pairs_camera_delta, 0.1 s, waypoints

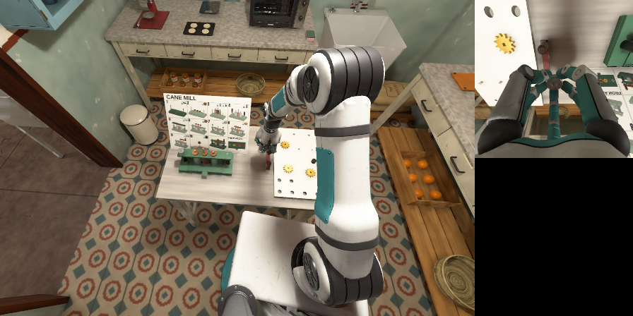R 137 -49 956, 0 50 87, -50 -75 43, 24, tips 0 -19 146, 19 -7 146, 12 17 147, -12 17 146, -18 -6 146. Base. Camera 926, 0 -50 -87

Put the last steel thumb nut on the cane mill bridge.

position x=-124 y=+3 z=-17 rotation rx=-0.1 ry=-15.1 rz=-25.8 grip=-15 thumb thumb_x=+0 thumb_y=+10 thumb_z=-5 index index_x=-14 index_y=+6 index_z=-8 middle middle_x=-9 middle_y=-15 middle_z=-9 ring ring_x=+7 ring_y=-11 ring_z=-7 little little_x=+14 little_y=+5 little_z=-8 | base forward=+0 left=+1 turn_left=+0.0
